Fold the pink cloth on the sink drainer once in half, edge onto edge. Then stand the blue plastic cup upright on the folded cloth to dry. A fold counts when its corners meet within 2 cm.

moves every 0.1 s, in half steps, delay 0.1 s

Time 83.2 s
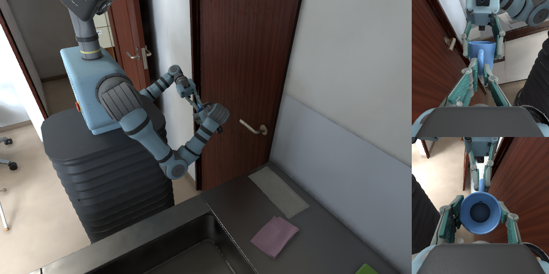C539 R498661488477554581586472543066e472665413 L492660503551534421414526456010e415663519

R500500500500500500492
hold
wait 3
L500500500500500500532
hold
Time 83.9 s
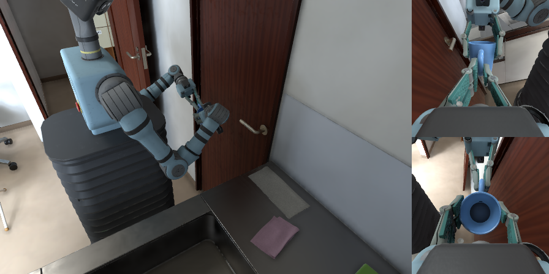C539 R499661488477554581586472543066e473665413 L492660503551534421414526455010e415663519

hold
hold
hold
hold
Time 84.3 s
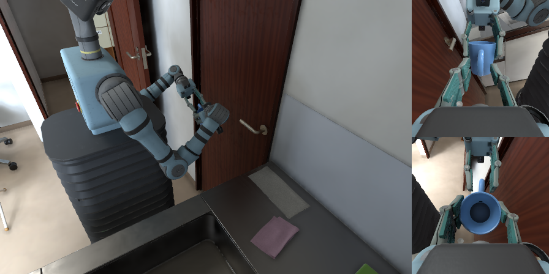C539 R499661488477554581586473543066e472665413 L492660503551534421414526456042e415663519

hold
hold
R502496497499502502500 L493494510
R507490490495506504500 L485490521
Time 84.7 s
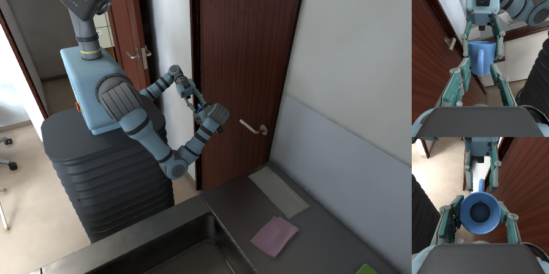C539 R499661488477554581586472543066e472665413 L492660503551534421414526455042e415663519

R523470470484520516500 L475484536
R540450445476536527500 L468478546
R550444423471550531500 L465476551
R555446409467558531500 L466478550
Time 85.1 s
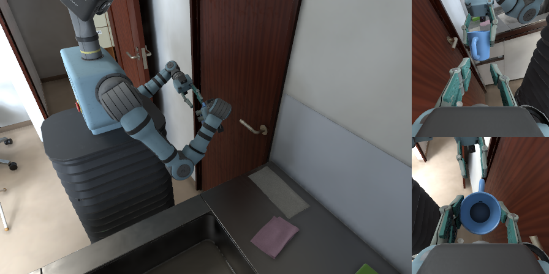C539 R503654481483560578594487531066e480661408 L487657511552535422415526455042e410662527

R553456401468562526500 L474482538
R554464392468566522500 L482486526
R553476386469568517500 L491494513
R554484382469572513500
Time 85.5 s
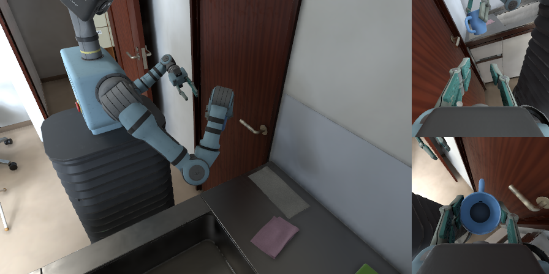C539 R515645460503576565599509486066e493647389 L481653519552535422414526455042e405659536

R555492385472572510500
R557498384474576506500
R560504388478576504500
R563508386482578502500
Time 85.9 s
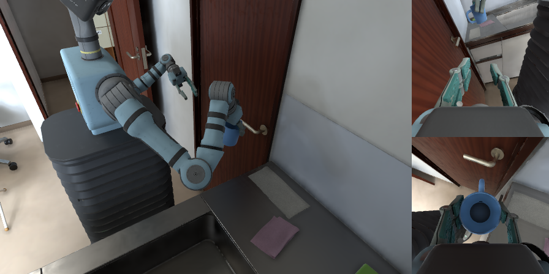C539 R527642436525588541576509436066e495632370 L481653520551534421414526455042e405659537

R565512387486578500500
R565516387487578498500
R562518388489578495500
R560522388490580493500
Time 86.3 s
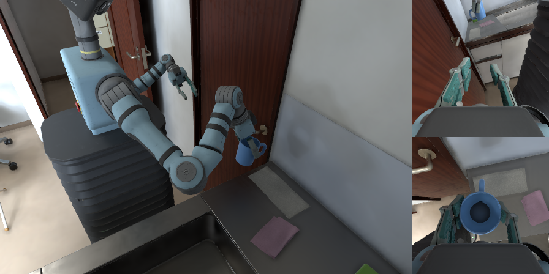C539 R540645412539591513529502404066e491621359 L481653520551534421414526455042e405659537

R551526390492580490500
R546530383493580488500
R537532382492578487500
R526534384492576487500
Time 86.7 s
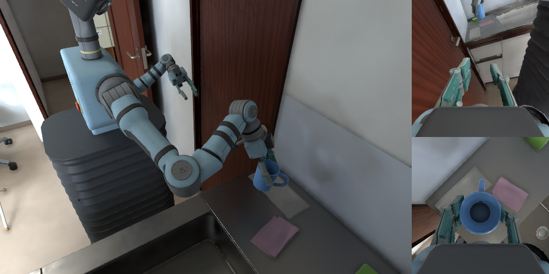C539 R552651388543589485470498405066e488618355 L481653520551534421414526455042e405659537

R515540386491574484500
R506542395490568486500
R500542425492548490500
R498542457493528493500
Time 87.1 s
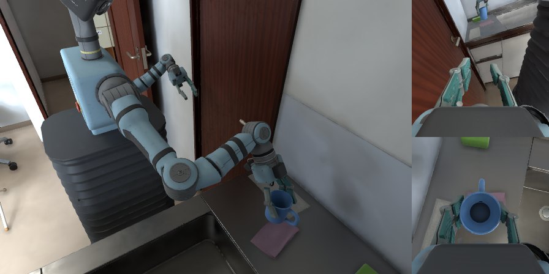C539 R557660364535584459425499434066e487621355 L481653520551534421414526455042e405659537

R497536483
R498524496
R499514502
hold
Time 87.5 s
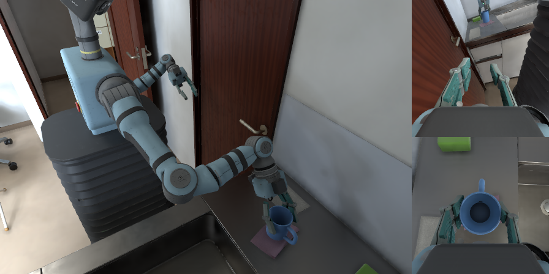C539 R557667358532582452418499443066e486626356 L481653520551534421414526455042e405659537

R500500500
hold
hold
R499502497500502500500
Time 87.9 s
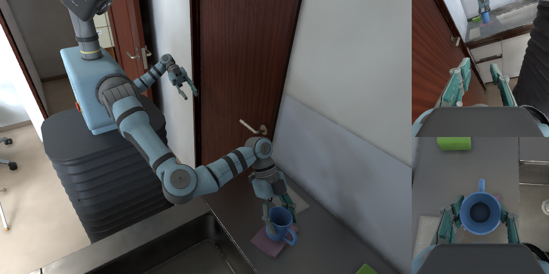C539 R557668358532582453418500443066e486627357 L481653520551534421414526456042e405659537

R501506496
R501508498
R500508500
R500508500501500498500
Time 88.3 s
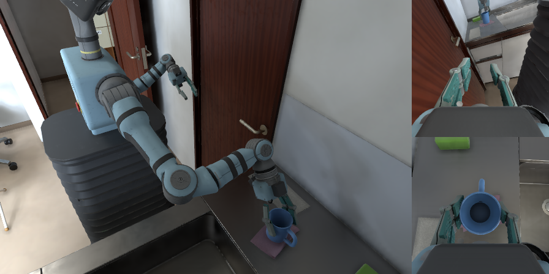C539 R557669358532582452417500444066e486628357 L481653520551534421414526456042e405659537

R500510500501500498504
R500508500
R500508500
R500500500
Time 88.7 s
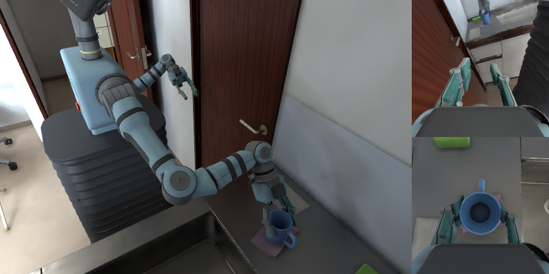C539 R557671357532582453417500444066e485628357 L481653520551534421414526456042e405659537

hold
R500500500
hold
hold
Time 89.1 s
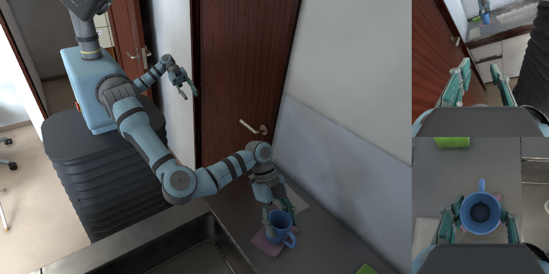C539 R557671358532582453417500444066e485628357 L481653520551534421414526456042e405659537

hold
R500500500500500500526
hold
hold
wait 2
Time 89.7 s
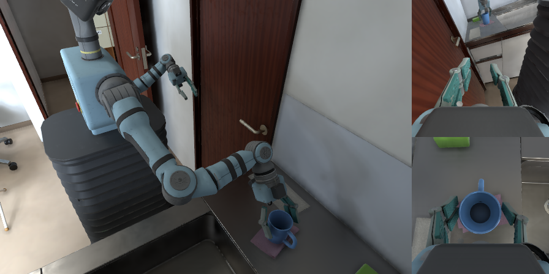C539 R557671357532582453417500444092e485628357 L481653520551534421414526456042e405659537

hold
R495488507
R490474515
R483458522
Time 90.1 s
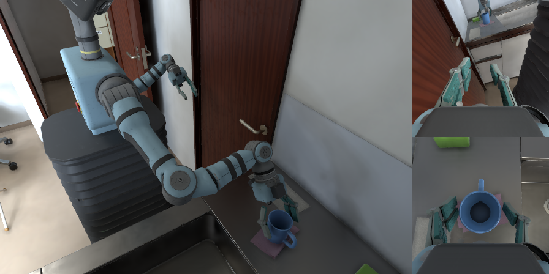C539 R557670358532582453417500444092e485628357 L481653520551534421414526456042e405659537

R478446529502500501500
R476436532505500506500
R477436533509500508500
R483452525509500508500
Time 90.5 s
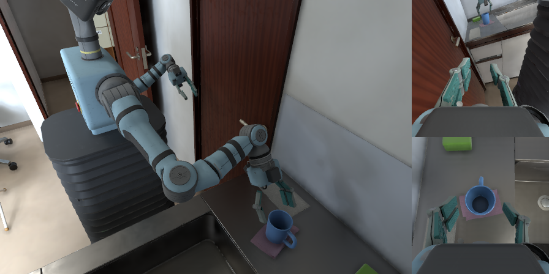C539 R552659364532583454417501444092e486622355 L481653520551534421414526456042e405659537

R489470512505502506500
R494484505504502505500
R495490504
hold
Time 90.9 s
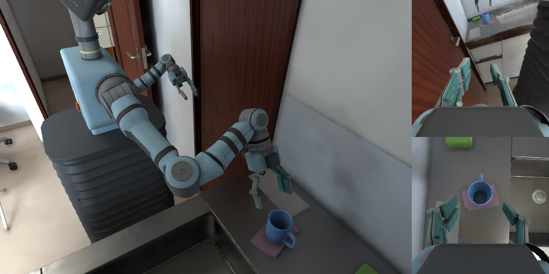C539 R550651368528586458417500444092e489619356 L481653520551534421414526456042e405659537

hold
hold
hold
hold
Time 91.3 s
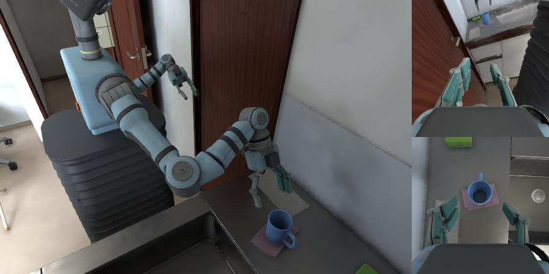C539 R549651368528587458417500444092e489620356 L481653520551534421414526456042e405659537

hold
hold
hold
hold
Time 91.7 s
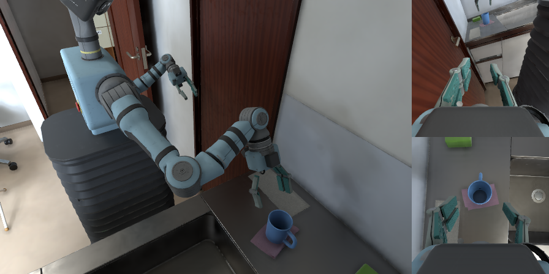C539 R549651368528587458417500444092e489620356 L481653520551534421414526456042e405659537

hold
hold
hold
hold
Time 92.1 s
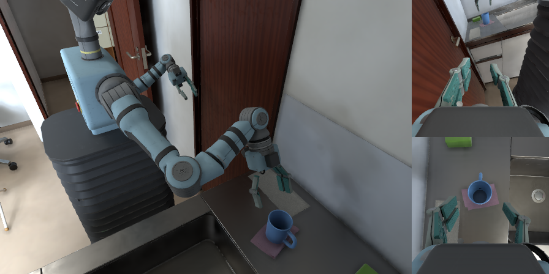C539 R549651368528587458417500444092e489620356 L481653520551534421414526456042e405659537

hold
hold
hold
hold
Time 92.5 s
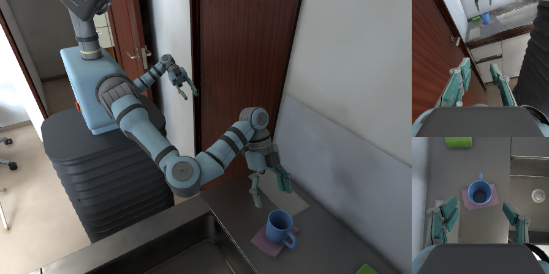C539 R549651368528587458417500444092e489620356 L481653520551534421414526456042e405659537

done
